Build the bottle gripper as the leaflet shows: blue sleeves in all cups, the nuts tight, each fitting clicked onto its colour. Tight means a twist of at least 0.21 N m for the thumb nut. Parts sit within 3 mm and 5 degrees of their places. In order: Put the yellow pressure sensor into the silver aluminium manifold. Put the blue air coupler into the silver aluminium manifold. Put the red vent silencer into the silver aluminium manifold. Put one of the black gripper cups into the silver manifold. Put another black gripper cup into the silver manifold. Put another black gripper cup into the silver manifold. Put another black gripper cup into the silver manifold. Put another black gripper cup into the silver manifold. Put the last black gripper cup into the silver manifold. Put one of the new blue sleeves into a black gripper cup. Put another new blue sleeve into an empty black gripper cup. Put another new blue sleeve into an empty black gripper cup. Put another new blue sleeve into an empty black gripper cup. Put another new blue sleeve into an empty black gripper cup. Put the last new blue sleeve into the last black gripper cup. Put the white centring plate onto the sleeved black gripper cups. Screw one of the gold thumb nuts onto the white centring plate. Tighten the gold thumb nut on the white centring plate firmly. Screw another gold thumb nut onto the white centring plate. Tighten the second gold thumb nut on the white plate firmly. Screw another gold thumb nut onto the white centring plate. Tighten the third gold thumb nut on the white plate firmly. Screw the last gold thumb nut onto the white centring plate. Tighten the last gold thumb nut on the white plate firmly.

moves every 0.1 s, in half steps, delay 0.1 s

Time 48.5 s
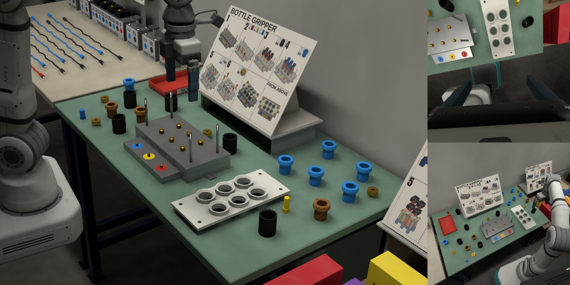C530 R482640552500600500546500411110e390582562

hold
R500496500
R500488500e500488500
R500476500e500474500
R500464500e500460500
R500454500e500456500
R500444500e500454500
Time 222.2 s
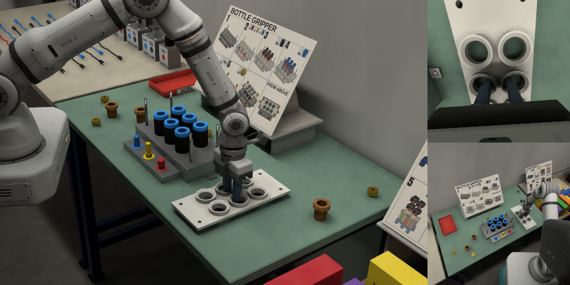C530 R513722564500600500556500417029e464584560

R498452500
R498452498
R500470500
R500486500
hold
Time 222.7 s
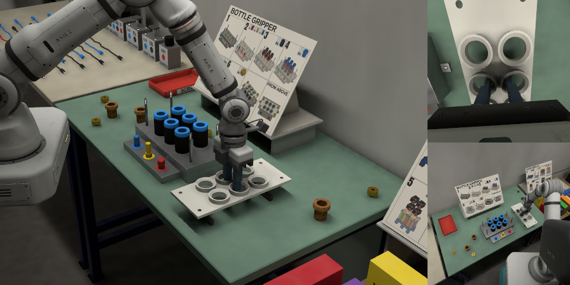C530 R513714564500600500556500417029e460578559

hold
R500480500502492500500
R500460500502482500500
R498428502500470500500
R493404506500460500500
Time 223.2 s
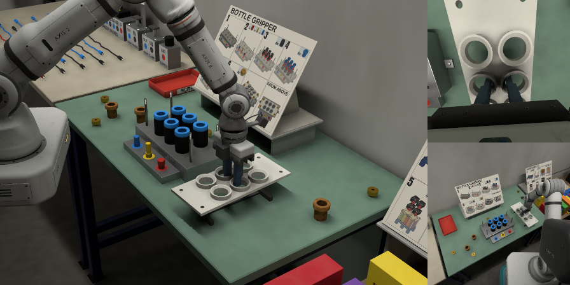C530 R513707564500600500565500424029e456574559

R488394521500452500500
R478400538500450500500
R467420561500450500500
R457442580500450500500
R449468592500450500500
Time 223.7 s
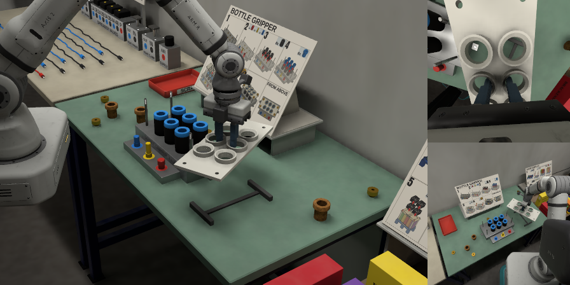C530 R506685575500600500591500459029e442560564

R446484596500450500500
R446494596500450500500
R446496596500450500500
R446496598500450500500
R445498599502450502500
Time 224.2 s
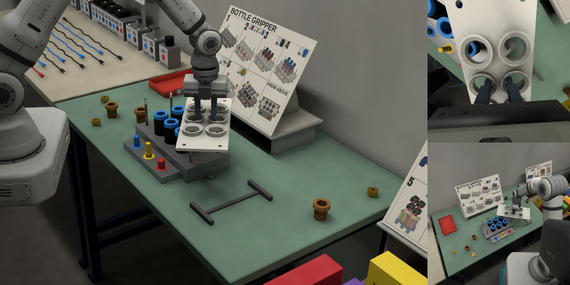C530 R493683600500600499600500502029e434556575

R446500598502448502500
R446502596500450500500
R446506596500450500500
R449512590500454500500
R464520566502464500500
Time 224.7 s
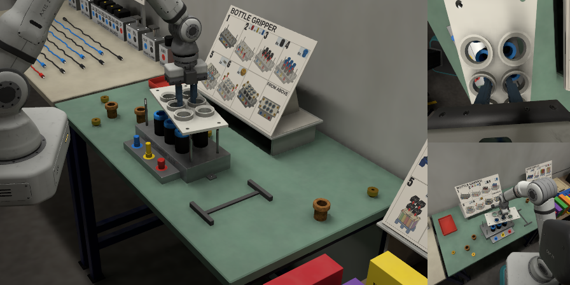C530 R479685624500600499589500545029e428557588

R480522539502476500500
R493516516502488502500
hold
R500498500500500500500
hold
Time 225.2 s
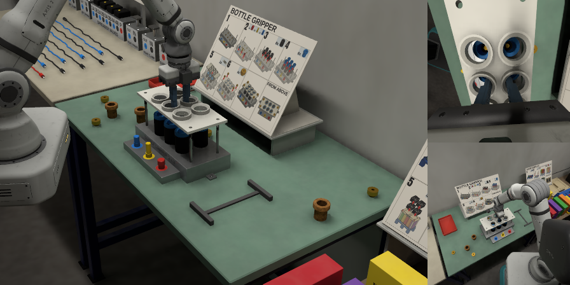C530 R476689630500600500583500555029e429559591

hold
R500502500
R498506498500498500500
R498510498
R498512500
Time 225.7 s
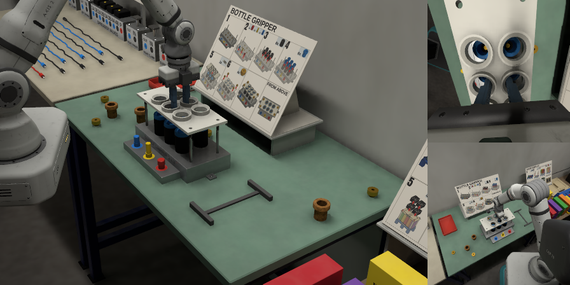C530 R476690629500600500583500556029e429560592

R500512500
R500510500
hold
hold
hold
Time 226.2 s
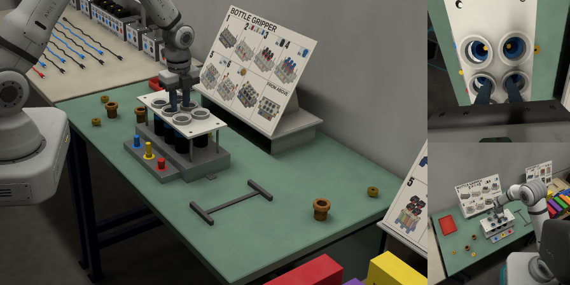C530 R476692630500600500583500556029e430561593

hold
R500506500
R500516500
R500522500
R500520500
R498514498
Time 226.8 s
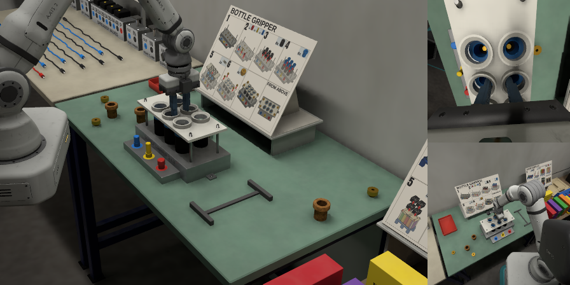C530 R476696630500600499583500556029e432563595

R498512500
hold
hold
hold
R500504500498500498515
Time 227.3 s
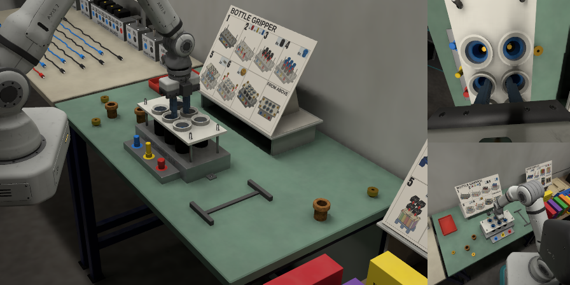C530 R476698630499600501583500556029e433564595

R500504500498500498513
hold
hold
hold
hold
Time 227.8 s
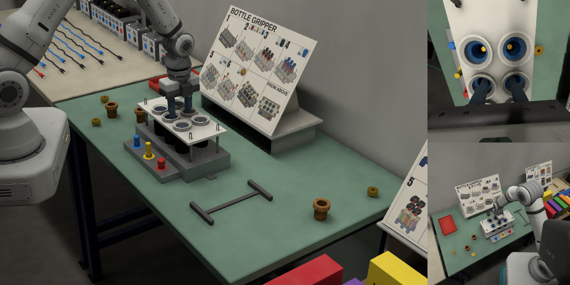C530 R476698630500600500583500556042e433564595

hold
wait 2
R500482500
R498460500500502500500
R490432510502514500500
R479418523500526500510
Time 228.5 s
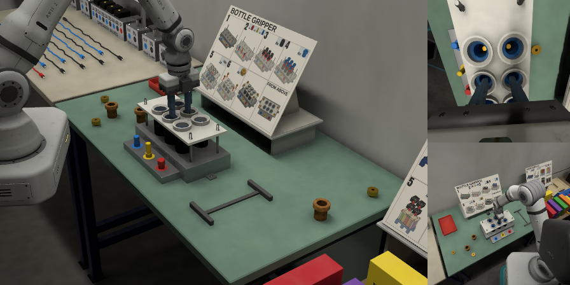C530 R476691630500600500585500553042e429560593

R460432548500532500500
R442462571500534500500
R431498583500536502500
R429520586500536502500
R431532585500536502500
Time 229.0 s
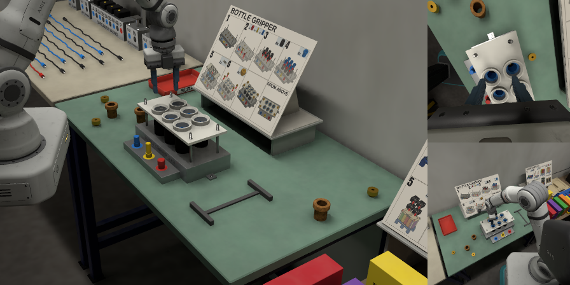C530 R461684647500600500597500525052e419558598

R431534585500536500500
R429536586500534500500
R429536586500534500500
R431536583502536502500
R431536583502536502500
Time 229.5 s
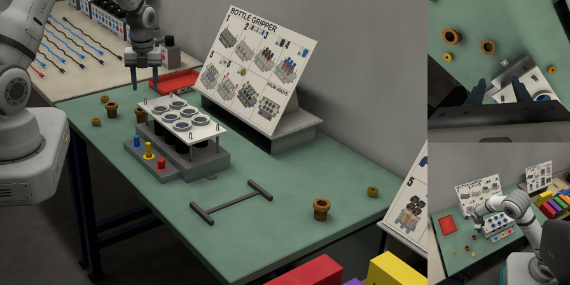C530 R444693669500600499600500494052e413565614

R431534583502536500500
R431534585500534500500
R431534585500534500500
R431536583500536502500
R431536583502536502500
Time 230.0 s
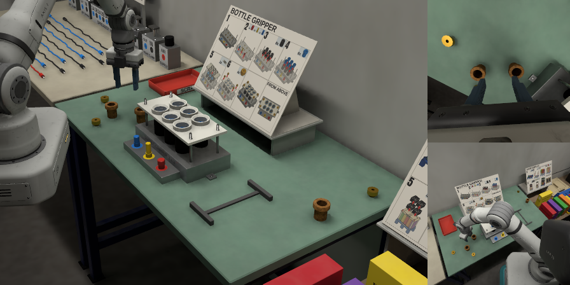C530 R426702690500600499593500464052e405577628

R431536583502536500500
R433536583502534500500
R433540583500534500500
R440550577500534502500
R445556566502532502500
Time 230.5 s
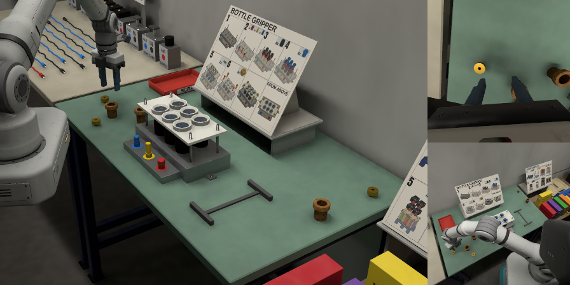C530 R409712711500600499578499437052e395594641

R465552543502524500500
R483538522502516500500
R495522507
hold
hold
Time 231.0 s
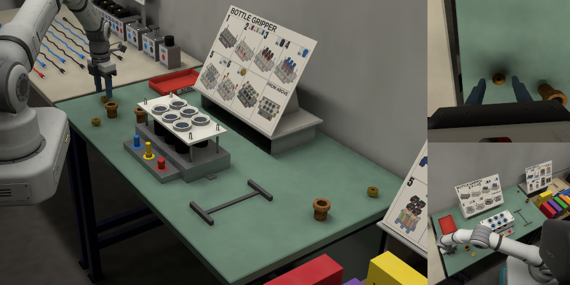C530 R404721717500600500569500428052e393603645

hold
hold
R502510500500490500490
R502520500500480500500
R502526500500482500500
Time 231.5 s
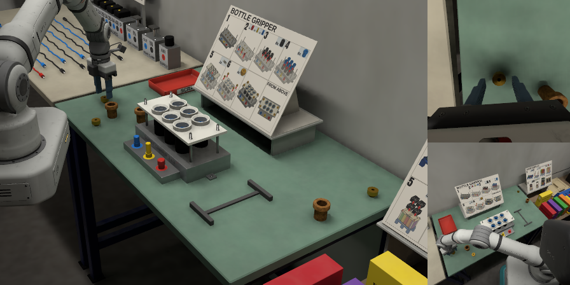C530 R404723717500600500574500433047e393605646

R502524500
R500516498
hold
hold
R500498500500500500460
R500500500500500500460
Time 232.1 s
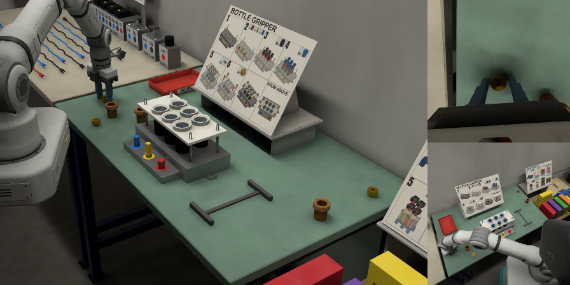C530 R404726717500600500576500435042e393607646

R500500500500500500460
R500500500500500500461
hold
hold
R500494500
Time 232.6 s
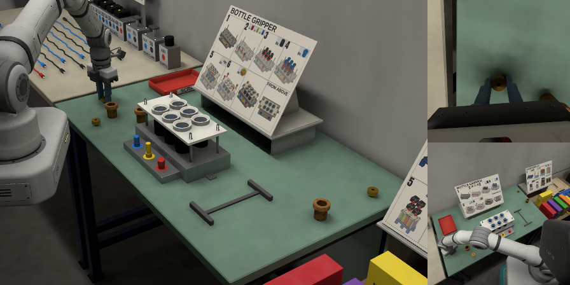C530 R404726717500600500576500435029e393607646

R500474500
R500452500
R500438500
R500440498
R500462500
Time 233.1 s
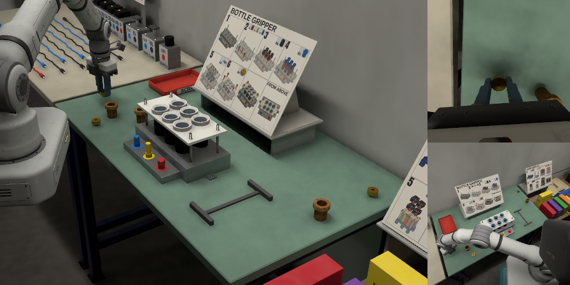C530 R404717717500600500576500435029e393599644

hold
R500500500
hold
R500498500
hold
R502496500500498500500
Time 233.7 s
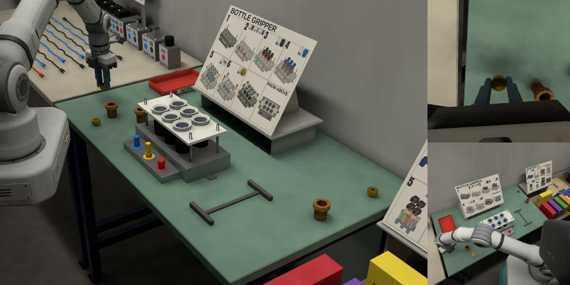C530 R404713717500600500576500435029e393598643

R503484497500486500500
R510470491500470500500
R529454475500446500500
R548444458500424500500
R565444444500410500500
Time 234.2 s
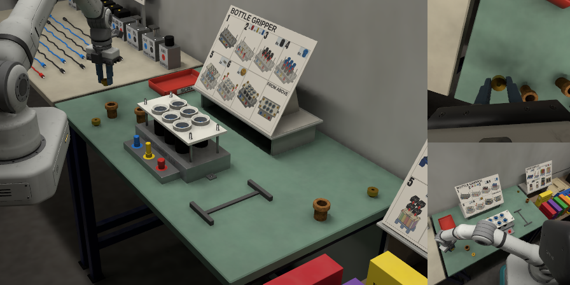C530 R410705712500600500594500466029e395590639

R572450438500406500500
R576456436498404498500
R575460434500404498500
R575462434500404500500
R576462436500404500500
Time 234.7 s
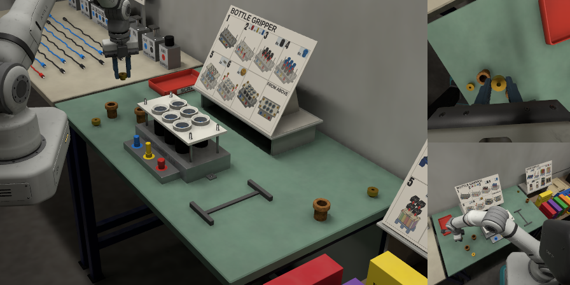C530 R428694696500600501589500546029e405576628

R578462435498402498500
R577462433500402498500
R577462433500404500500
R575462434500404500500
R576464436500402498500
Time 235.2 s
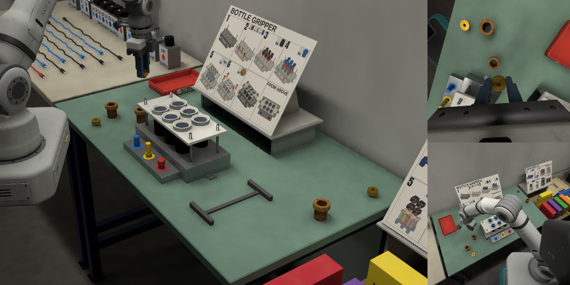C530 R448685679499600500524500597029e413568616

R576466436500404498500
R575470434500406500500
R572478438500412500500
R555496455500430500500
R533508472500454498500
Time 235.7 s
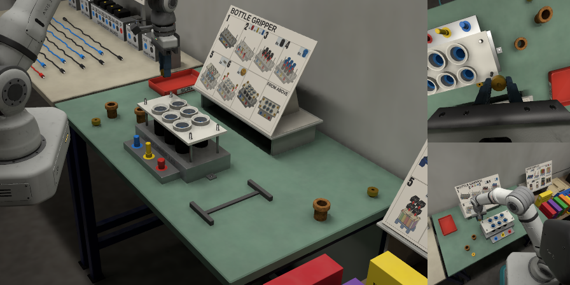C530 R466679664499600500450499586029e421563606

R514510489500476498500
hold
hold
R498500500
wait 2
R500514500
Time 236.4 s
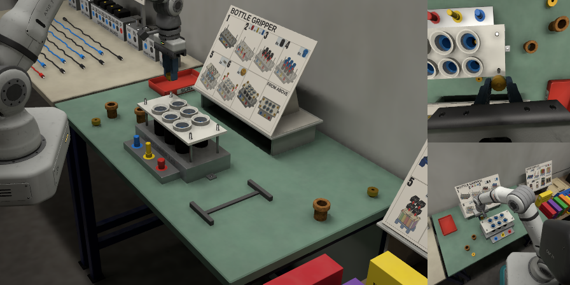C530 R468680663500600500441500581029e422564606

R498528500
R498542498
R498544498
R500540498
R500532500
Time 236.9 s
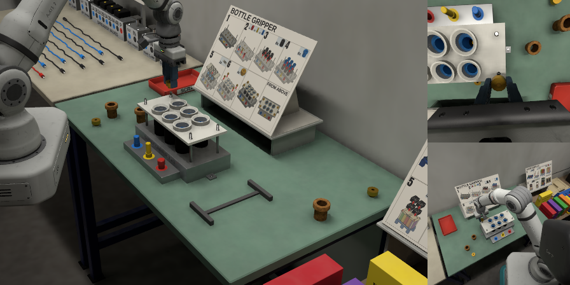C530 R467689663500600500441500581029e424568609

R500524502
R500518500
R500510500
hold
hold
